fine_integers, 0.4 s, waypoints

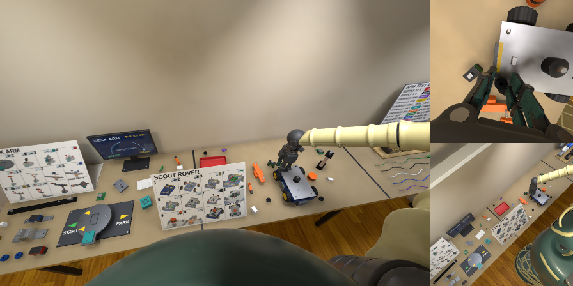R 604 -489 865, 0 0 -100, -99 16 0, 31. Base. Camera 128 -15 1667, 66 -12 -74, -18 -98 0
60436,-48910,86484,-20389,23871,-12,3067,0,0,0

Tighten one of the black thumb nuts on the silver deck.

60508,-48866,86525,-28355,13592,-52,3068,-3,0,-2
